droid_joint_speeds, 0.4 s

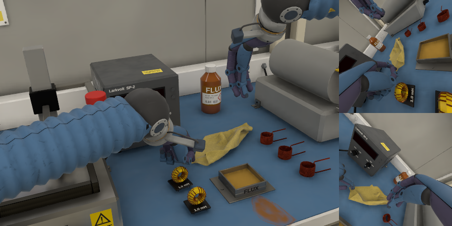R joints 120 39 -102 109 -110 73 -106, 768 -101 169, 1 0 -100, 100 1 1, 0, tips 14 37 143, 24 49 143, 5 51 143, -11 50 138. L joints 96 45 -91 112 65 -54 36, 737 79 8, 4 -3 -100, -78 63 -5, 0, tips 35 -90 107, 30 -118 141, 6 -31 68, -9 -29 62. Torso joints 227. Camera 144 291 463, 86 -29 -43, -35 -94 -5

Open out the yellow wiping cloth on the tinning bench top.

[-0.18, -0.22, -0.08, -0.32, -0.18, -0.25, -0.09, 0.73, 0.001, -0.022, 0.002, -0.006, 0.024, -0.001, 0.002, 0.024, 0.001, 0.000, 0.022, 0.000, -0.01, 0.00, -0.01, 0.00, -0.01, 0.01, 0.00, 1.00, 0.000, 0.000, 0.000, -0.001, 0.003, 0.001, 0.000, 0.000, 0.000, 0.000, 0.000, 0.000, 0.006]
